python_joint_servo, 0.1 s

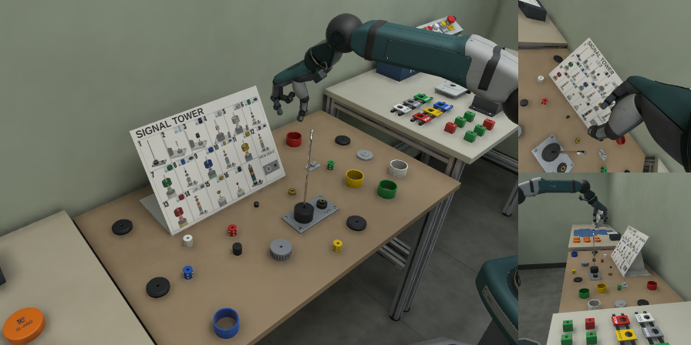R joints 46 22 67 54 0, 510 -441 337, 0 1 -100, 69 -72 -1, 28, tips 15 13 124, 15 69 126, 6 44 74. Torso joints 480. Base. Camera 769 405 827, -17 -78 -61, -98 22 1
arm.servo_j([0.800, 0.389, 1.167, 0.945, 0.004])
arm.gripper.move(0.028)
arm.move_thumb(0.015, 0.013, 0.124)
arm.move_index(0.015, 0.069, 0.126)
arm.move_middle(0.006, 0.044, 0.074)
torso.move(0.480)
base.move(0.000, 0.000, 0.000)

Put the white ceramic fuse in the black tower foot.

arm.servo_j([0.866, 0.406, 1.243, 0.848, -0.004])
arm.gripper.move(0.018)
arm.move_thumb(0.015, 0.023, 0.124)
arm.move_index(0.015, 0.066, 0.126)
